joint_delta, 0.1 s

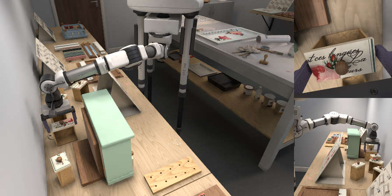R joints 7 106 117 56 61 79 -98, 811 -348 95, 0 0 -100, 67 -74 0, 110. Torso joints 659. Base. Camera 1406 208 718, -81 -20 -55, -24 97 0

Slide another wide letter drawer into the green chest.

R499500500501500500500460 B500500500
